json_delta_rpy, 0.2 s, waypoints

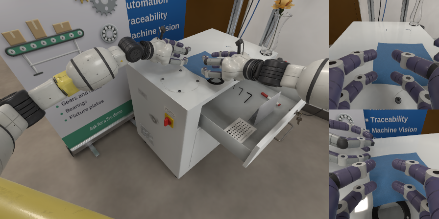R 987 24 935, 66 67 -35, 71 -70 0, 36, tips 29 -31 234, 29 31 235, -29 31 234, -29 -31 234. L 1050 188 935, 77 -54 -34, -57 -82 0, 32, tips 29 29 235, 29 -28 235, -29 -29 235, -29 29 235. Camera 150 23 1401, 67 20 -71, 29 -96 0

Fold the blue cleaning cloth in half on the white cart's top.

{"right": {"position": {"x": 3.4, "y": 6.1, "z": -15.0}, "rotation": {"roll": 0.0, "pitch": 0.0, "yaw": -0.7}, "index": {"index_x": 0.0, "index_y": 0.6, "index_z": -0.8}, "middle": {"middle_x": 0.0, "middle_y": 0.5, "middle_z": 0.0}, "ring": {"ring_x": 0.0, "ring_y": 0.0, "ring_z": -0.1}}, "left": {"position": {"x": 6.2, "y": -3.5, "z": -15.0}, "rotation": {"roll": 0.0, "pitch": 0.4, "yaw": 0.3}, "thumb": {"thumb_x": 0.0, "thumb_y": -0.5, "thumb_z": 0.5}, "index": {"index_x": 0.0, "index_y": -0.3, "index_z": 0.1}, "middle": {"middle_x": 0.0, "middle_y": -0.3, "middle_z": 0.1}, "ring": {"ring_x": 0.0, "ring_y": 0.6, "ring_z": 0.2}}}
